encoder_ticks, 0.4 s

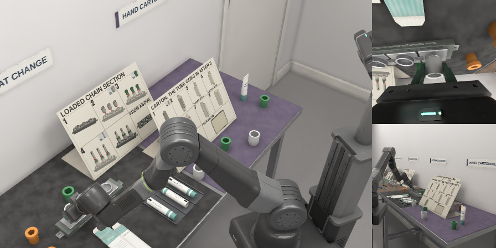R joints 18 55 81 -61 27 93, 674 -322 68, 32 -52 -80, 85 52 0, 43. Torso joints 500. Base. Camera 669 663 1307, -28 -69 -67, -93 37 2
2250,2678,2971,1349,2351,3107,43,500,0,0,2048

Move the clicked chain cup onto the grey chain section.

2251,2675,2975,1349,2350,3106,66,501,0,0,2048
